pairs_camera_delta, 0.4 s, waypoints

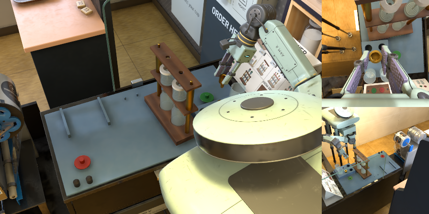R 220 -108 1233, -35 70 62, -30 -71 64, 28. Base. Camera 1111, 0 -67 -74

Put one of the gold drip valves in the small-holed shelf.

position x=-125 y=-67 z=-78 rotation rx=+0.0 ry=+2.3 rz=+2.6 grip=-8 | base forward=+0 left=+0 turn_left=+0.0
